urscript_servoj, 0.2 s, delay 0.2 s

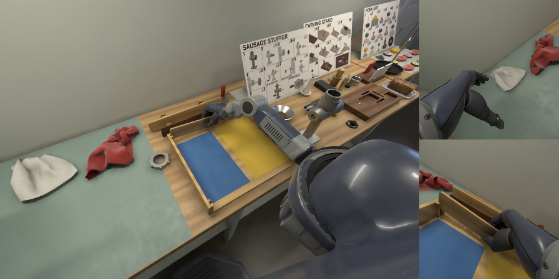R joints 74 50 -76 90 67 -50 -2, 559 -292 912, 19 30 -93, 96 12 24, 0, tips 18 43 122, 22 59 126, 4 56 124, -13 53 122, -28 54 109. L joints 49 64 -24 100 44 -115 5, 486 360 1114, 0 0 -100, -100 0 0, 96, tips 15 12 123, 21 -106 124, 4 -106 125, -13 -107 122, -28 -104 102. Torso joints 580. Base. Head -30 50. Camera 97 -38 1437, 56 -32 -77, -50 -87 0
servoj([1.2880, 0.8786, -1.3232, 1.5676, 1.1640, -0.8784, -0.0285]) # right
rq_move(255) # right
set_thumb([0.018, 0.043, 0.122]) # right
set_index([0.022, 0.059, 0.126]) # right
set_middle([0.004, 0.056, 0.124]) # right
set_ring([-0.013, 0.053, 0.122]) # right
set_little([-0.028, 0.054, 0.109]) # right
servoj([0.8465, 1.1099, -0.4182, 1.7396, 0.7694, -2.0095, 0.0862]) # left
rq_move(0) # left
set_thumb([0.015, 0.012, 0.123]) # left
set_index([0.021, -0.106, 0.124]) # left
set_middle([0.004, -0.106, 0.125]) # left
set_ring([-0.013, -0.107, 0.122]) # left
set_little([-0.028, -0.104, 0.102]) # left
set_torso([0.580])
set_base([0.000, 0.000, 0.0000])
set_head([-0.5227, 0.8718])

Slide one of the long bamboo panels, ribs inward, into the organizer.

servoj([1.2785, 0.8795, -1.3252, 1.5559, 1.1589, -0.8835, -0.0245]) # right
set_thumb([0.019, 0.067, 0.110]) # right
set_index([0.020, 0.040, 0.118]) # right
set_middle([0.004, 0.048, 0.121]) # right
set_ring([-0.012, 0.048, 0.120]) # right
set_little([-0.028, 0.053, 0.109]) # right
servoj([0.8443, 1.1136, -0.4185, 1.7359, 0.7691, -2.0096, 0.0873]) # left
